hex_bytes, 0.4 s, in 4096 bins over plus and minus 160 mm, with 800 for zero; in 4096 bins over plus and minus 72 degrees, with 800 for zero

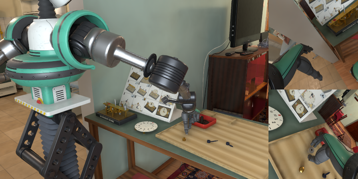R 231 531 1064, 1 100 0, 35 -1 94, 36, tips 15 21 124, 24 72 126, 7 72 125, -10 40 66, -21 39 60. L -455 449 1377, 0 100 0, -68 0 -73, 96, tips 15 12 123, 21 -106 124, 4 -106 125, -13 -107 122, -28 -104 102. Base. Camera 1390, -1 29 96, 100 5 0

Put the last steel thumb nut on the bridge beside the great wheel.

800803837800800800C3C80183F8008007B18018007A6800800800800800800800800800800800800800000800800800800800800800800800800800800800800800800800800
